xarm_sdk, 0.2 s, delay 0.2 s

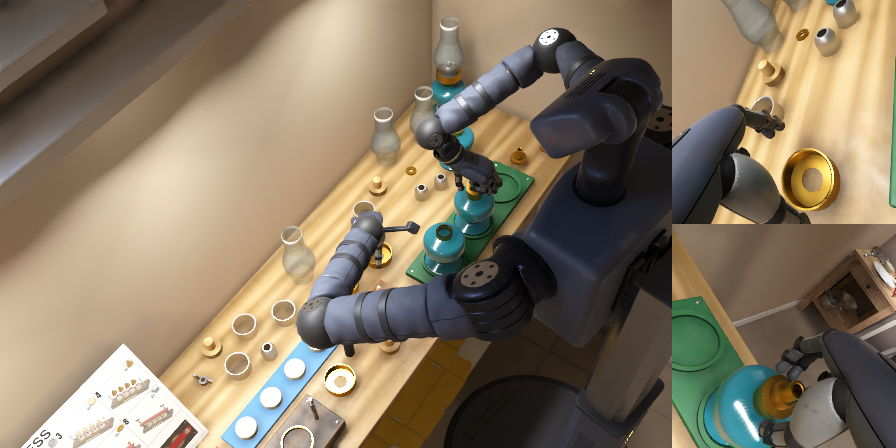R 417 -170 158, 0 0 -100, -79 -61 0, 51, tips 15 14 125, 23 79 125, 6 80 125, -10 40 66, -21 39 59. L 527 68 65, 0 0 -100, -75 66 0, 96, tips 15 12 123, 23 -106 124, 6 -106 125, -10 -40 66, -21 -39 59. Base. Camera -246 708 1479, 50 -34 -79, -68 -73 -11
right.set_servo_cartesian([417.0, -169.8, 158.4, 179.9, 0.3, -52.3])
right.set_gripper_position(451)
right.move_thumb(15.1, 13.6, 124.6)
right.move_index(23.4, 79.5, 125.1)
right.move_middle(6.0, 79.6, 125.0)
right.move_ring(-10.1, 40.4, 65.6)
right.move_little(-21.2, 38.9, 59.4)
left.set_servo_cartesian([526.5, 67.8, 65.2, -179.9, -0.1, -131.2])
left.set_gripper_position(850)
left.move_thumb(15.3, 12.4, 123.0)
left.move_index(23.5, -106.2, 123.9)
left.move_middle(6.0, -106.4, 125.1)
left.move_ring(-9.8, -40.2, 65.8)
left.move_little(-21.5, -39.4, 59.2)
base.move(0.0, 0.0, 0.0)

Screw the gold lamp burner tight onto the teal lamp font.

right.set_servo_cartesian([417.3, -170.6, 158.2, 179.8, 0.1, -51.2])
right.set_gripper_position(412)
right.move_thumb(15.1, 17.6, 124.6)
right.move_index(23.4, 76.5, 125.0)
right.move_middle(6.0, 76.6, 125.0)
right.move_ring(-10.3, 40.4, 65.2)
right.move_little(-20.8, 38.9, 59.5)
left.set_servo_cartesian([526.8, 67.3, 65.6, -179.9, -0.1, -131.2])
left.set_gripper_position(849)
left.move_thumb(14.9, 12.8, 122.6)
left.move_index(23.4, -106.2, 123.9)
left.move_middle(6.0, -106.9, 125.0)
left.move_ring(-9.9, -40.0, 65.3)
left.move_little(-21.2, -39.3, 58.7)
